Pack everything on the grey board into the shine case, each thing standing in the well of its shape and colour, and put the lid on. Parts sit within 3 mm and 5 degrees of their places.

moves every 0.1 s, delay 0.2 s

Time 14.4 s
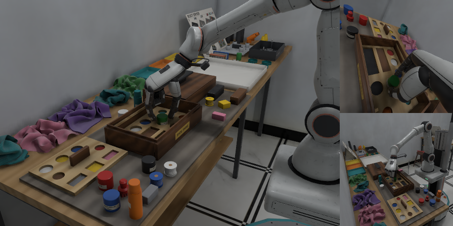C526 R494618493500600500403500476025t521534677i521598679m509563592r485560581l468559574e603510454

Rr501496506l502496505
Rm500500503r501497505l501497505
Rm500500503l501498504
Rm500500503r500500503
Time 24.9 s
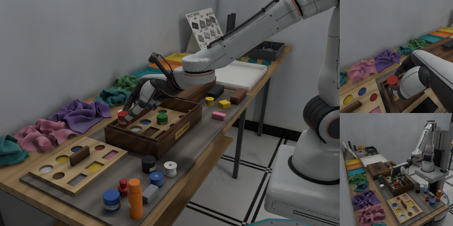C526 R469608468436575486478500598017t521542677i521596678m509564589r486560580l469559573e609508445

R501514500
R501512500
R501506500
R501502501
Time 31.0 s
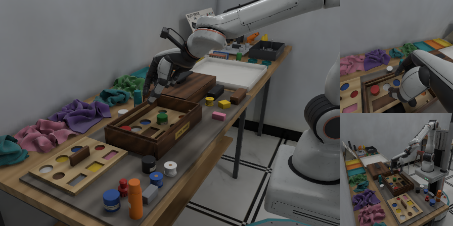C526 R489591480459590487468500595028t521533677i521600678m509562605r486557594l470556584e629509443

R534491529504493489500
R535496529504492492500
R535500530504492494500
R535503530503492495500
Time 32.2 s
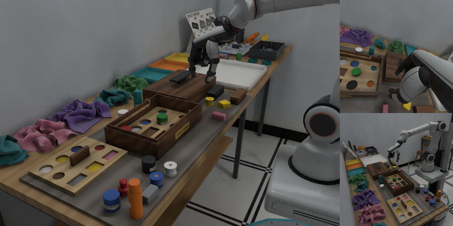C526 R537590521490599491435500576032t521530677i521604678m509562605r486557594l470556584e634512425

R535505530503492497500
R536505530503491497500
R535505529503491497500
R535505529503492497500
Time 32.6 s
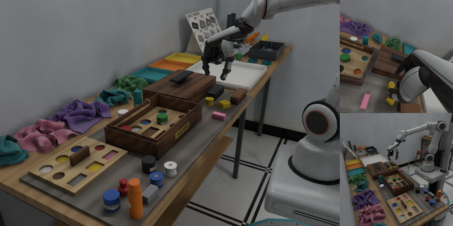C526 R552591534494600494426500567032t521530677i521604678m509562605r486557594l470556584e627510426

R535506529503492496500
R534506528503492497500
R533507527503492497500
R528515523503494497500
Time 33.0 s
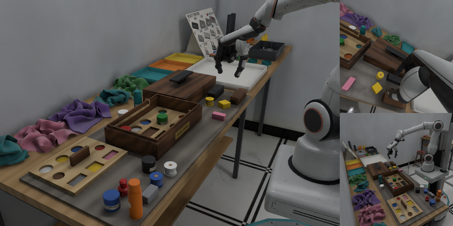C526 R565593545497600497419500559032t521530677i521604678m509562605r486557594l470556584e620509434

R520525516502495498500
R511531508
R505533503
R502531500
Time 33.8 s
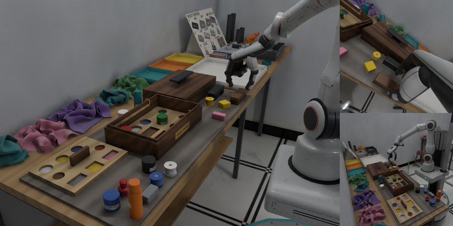C526 R577615554500600500414500551032t521530677i521604678m509562605r486557594l470556584e618508448

R500509500
R501505499
hold
hold
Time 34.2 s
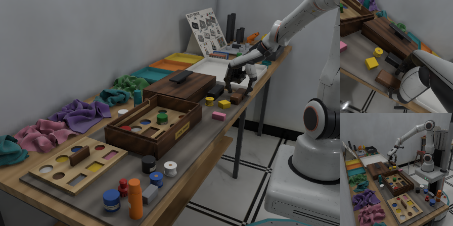C526 R577620555500600500414500551032t521530677i521604678m509562605r486557594l470556584e617508450

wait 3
R499500499
hold
hold
R500499500
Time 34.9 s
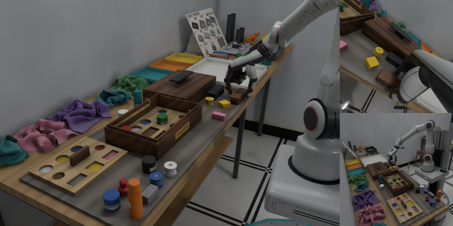C526 R577620554500600500414500551032t521530677i521604678m509562605r486557594l470556584e617508450

hold
Rt500502500
R501500499t501506499i501496499m500500499r500500499
R502500499t500502500i500499500m500500501r499500500
Rt500504500i500496500
Rt500503500m500500501r500500501
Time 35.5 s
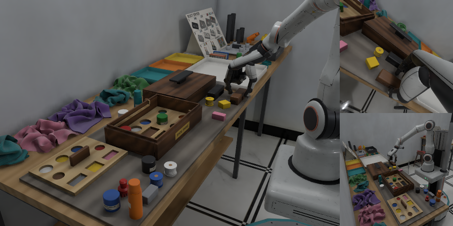C526 R577620554500600500414500551028t522533676i522602678m509562605r486557593l470556584e617508450

Rt500504500i500496500
Rt500504500i500496500
Ri500496500
Rt500504500i500496500
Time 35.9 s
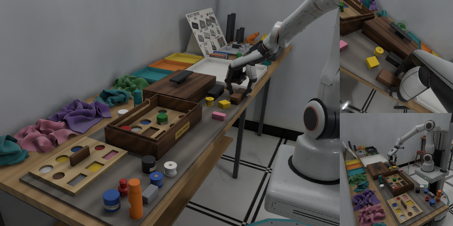C526 R577620554500600500414500551021t522538677i522598678m509562606r486557594l469556584e618508450

Rt500504500i500496500
Rt500499500i500496500
Rt500502499i500497499m500500499r500500499
Rt500507498i500493498m500500496r500500496l501500497
Rt501513497i501489497m500499495l501501496
Rm500500495r500500496
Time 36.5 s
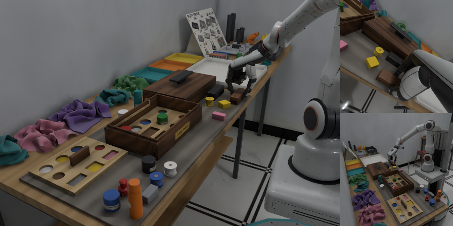C526 R577620554500600500414500551018t522539676i522595678m509562604r486557593l470556584e617508450

Rm500500495r500500496l501501496
Rm500500496r500500496
Rm500500496r500501496l500501497
Rm500500496r500501496l500501497
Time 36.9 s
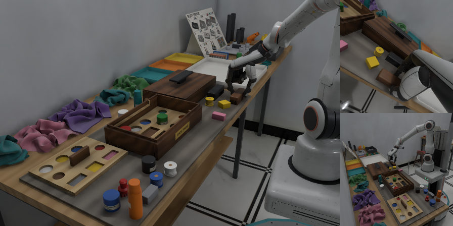C526 R577620554500600500414500551017t522540676i522594678m509562598r486557588l470557579e617508450

R500498499m500500496r499501496l500501497
R500494499m500500496r499501496l500501497
R500489499m500501496r499501497l500501497
R500483500
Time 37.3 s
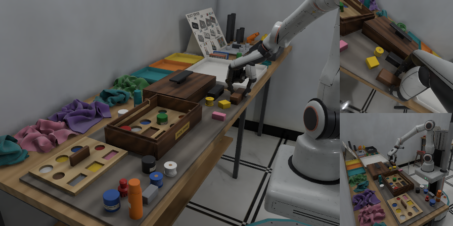C526 R577619554500600500414500551017t522540676i522594678m509562593r486558582l470559575e618508449

R500476500m500502498r500502498
R500468500
R497463497
R490462491
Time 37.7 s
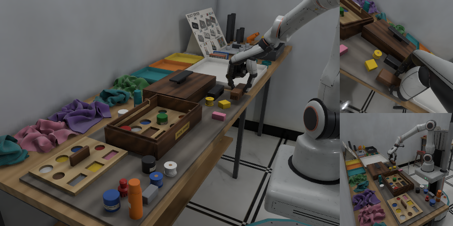C526 R577611554500600500414500551018t522540676i522594678m509564590r486560580l469559573e618508444

R481466484
R472477476
R468490471
R466497469
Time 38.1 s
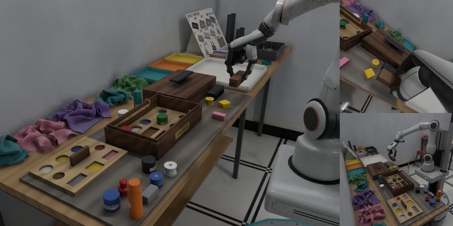C526 R571596549500600501414500551018t522540676i522594678m509564589r486560580l469559572e620509435

R466499469
R465500468
R465500468
R464499469
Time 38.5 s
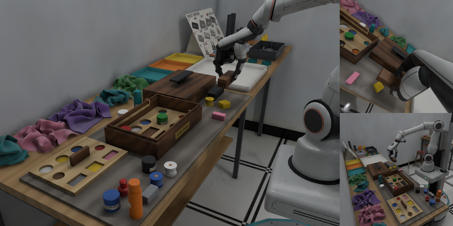C526 R555595534501600500414501551018t522540676i522594678m509564589r486560580l469559572e626510427

R465500469
R465499468
R465499468
R465499469
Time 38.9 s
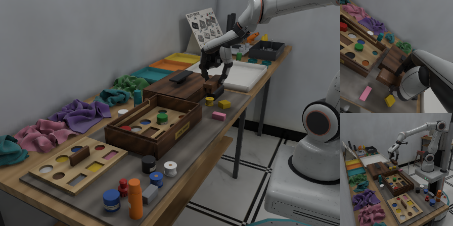C526 R539595520501600501414501551018t522540676i522594678m509564589r486560580l469559572e632511427

R466500470
R466499470
R466499470
R466500470
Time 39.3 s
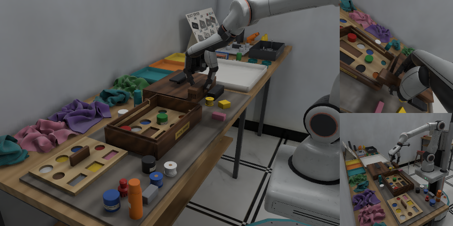C526 R524595507501600501414501551018t522540676i522594678m509564589r486560580l469559572e635511432

R465500469
R465500468
R466499469
R466499469
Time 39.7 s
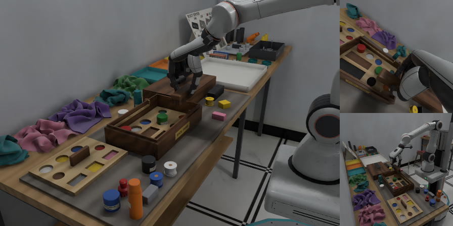C526 R511595495501600501414500551018t522540676i522594678m509564589r486560580l469559572e632509439

R466499470
R466499469
R467502471
R469506474
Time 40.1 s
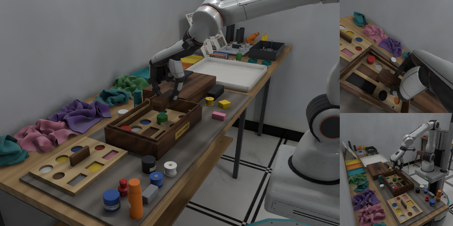C526 R494595480501600501414500551018t522540676i522594678m509564589r486560580l469559572e623508444

R475512479
R486518487
R495523494
R500523499
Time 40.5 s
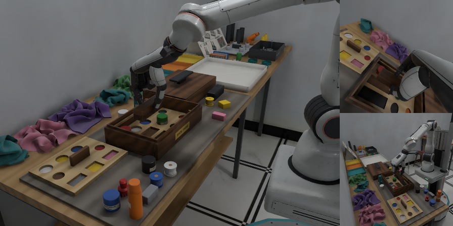C526 R483600470501600501414501551018t522540676i522594678m509564589r486560580l469559572e612508445

R501522501
R502520501
R502518501
R501513500
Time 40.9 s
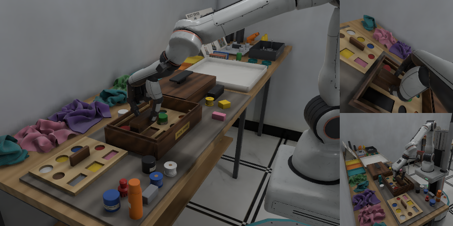C526 R482609470501600500414500551018t522540676i522594678m509564589r486560580l469559572e609508446

R501508500
R501503500
hold
hold
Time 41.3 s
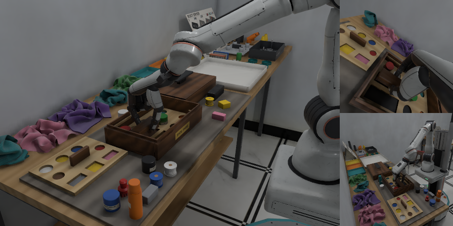C526 R482614470500600500414500551018t522540676i522594678m509564589r486560580l469559572e607509446

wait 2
R501499501
R502499501
R502499501
Rt500511498r500501499
hold
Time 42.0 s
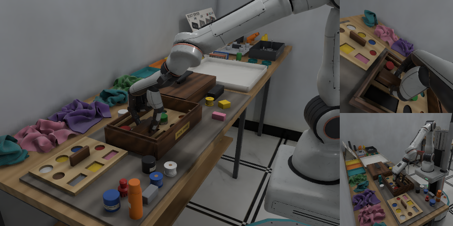C526 R483614470500600500414500551018t522540676i522594678m509564589r486560580l469559572e608509446

hold
hold
R500501500
R500503500
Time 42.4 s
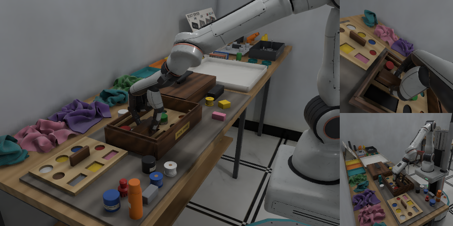C526 R483614470500600500414500551018t521540676i522594678m509564589r486561579l469559572e608509446

R500502500
R500501500
hold
R500501500
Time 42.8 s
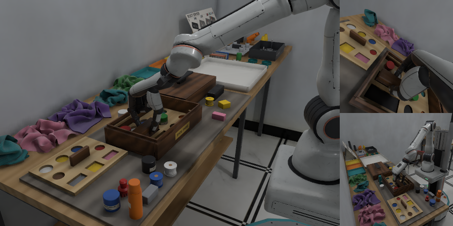C526 R482616470500600500414500551018t521540676i521594678m509564589r486561579l469559572e607509446

hold
R501501500
hold
R501500500
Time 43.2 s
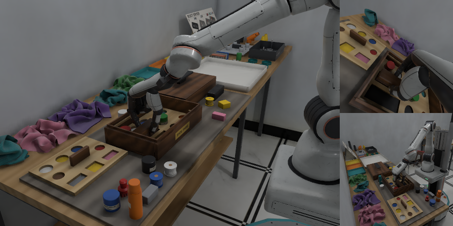C526 R482616470500600500414500551018t521540676i522594678m509564589r486561579l469559572e606509446

R501500500
R501501500
R501501500
R501502500
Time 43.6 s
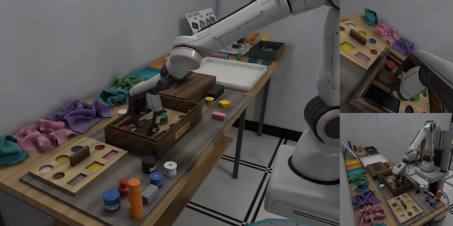C526 R482617470500600500414500551018t521540676i522594678m509564589r486561579l469559572e606509446

R501502500
R501502501
hold
hold
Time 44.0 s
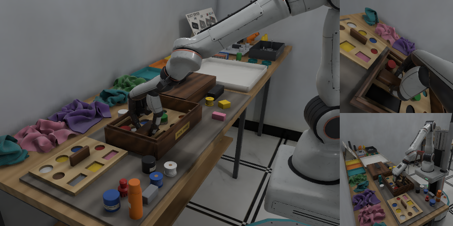C526 R482618470500600500414500551018t521540676i522594678m509564589r486561579l469559572e606509446

R501500500
hold
hold
R500499500
hold
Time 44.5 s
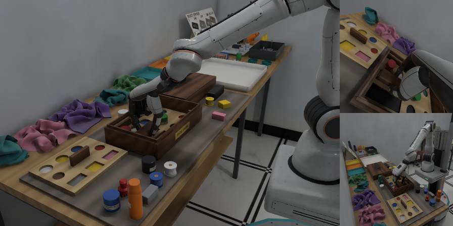C526 R482619470500600500414500551018t521540676i522594678m509564589r486561579l469559572e605509446

hold
Rt500510498i501491498
Rt500504499i500496499
Rt500499500i500501500
Rt500499500i500501500
Rt500498500i500502500
Rt500498500i500502500
Rt500495500i500504500m500500501r500500501l500500501
Rt500495500m500499507r500499502l500499502
Ri500502500m500497510r500497509l501497507
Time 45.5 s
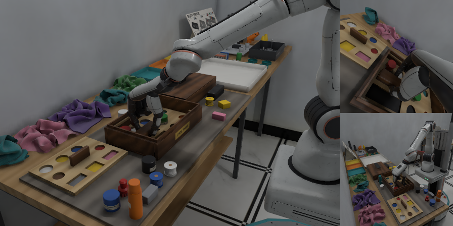C526 R482619470500600500414500551024t521537677i521599678m509564589r486561580l469559572e605509446

Rm500498511r500498506l500498505
Rt501499500m500500503l501498508
Rm499500503r500498505l501499506
Rm499500503l501498504
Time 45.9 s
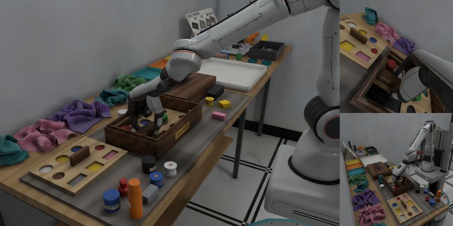C526 R482619470500600500414500551027t521533677i521601678m509562601r486558587l469556579e605509446

Rm500500503r500498504l500500502
Rm500500503r500500503l500500501
Rm500501503
R501497500r500501502
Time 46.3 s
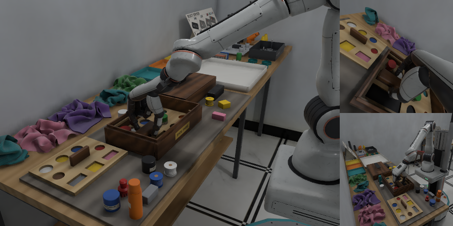C526 R482619470500600500414500551027t521533677i521601678m509561604r486556593l470555584e605509446

R501493500
R501485500
R501479501
R501472501
R502466502500501499500t500497500i500502500
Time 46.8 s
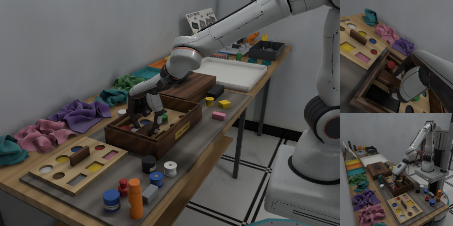C526 R482613470500600500414500551028t521533677i521601678m509562605r486557594l470555584e608509446

R509466511500505500500t500496500i500503500
R517473522500510500500t500498500i500501500
R524483531500515499500t500495500i500505500
R527492534500517499500t500498500i500502500
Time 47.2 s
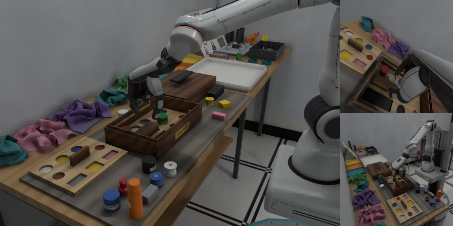C526 R485601473500600500417499556032t521530677i522603678m509562606r486557594l470555584e615508445

R528497536500517499500t500493500i500507500
R528498537500517499500t500498500i500501500
R529498538501518499500t500494500i500506500
R529498537501518499500t500499500i500501500
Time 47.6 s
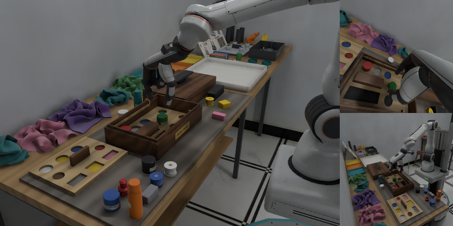C526 R496597487500600499433500574039t521525677i522608678m509562606r486557594l470555584e621508444

R528498537501518499500t500494500i500506500
R527498536501518499500t500499500i500501500
R527498536501518499500t500494500i500506500
R528498537501518499500t500499500i500501500
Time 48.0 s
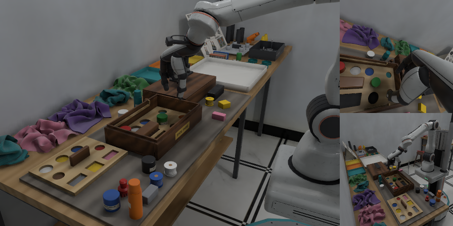C526 R510596504499600499458501591046t521520677i522613678m509562606r486557594l470555584e623508443

R528498536501518498500t500494500i500506500
R528498536501518498500t500499500i500501500
R528498536501518499500t500494500i500505500
R528498537501518499500t500499500i500501500
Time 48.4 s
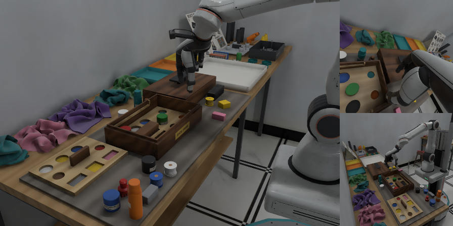C526 R522595519499600499484501599053t521516677i522618678m509562606r486557594l470555584e622508443

R528498537502518499500t500494500i500506500
R528498537501518499500t500499500i500501500
R528499537501518498500t500493500i500506500
R528499537501518498500t500498500i500501500
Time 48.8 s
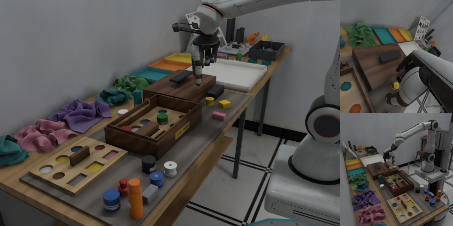C526 R534594535499600499510501599059t521512677i521622678m509562606r486557594l470555584e619508444

R528499536501518499500t500493500i500506500
R528498536501518499500t500498500i500501500
R527503535501517499500t500493500i500507500
R525509533501516499500t500490500i500510500
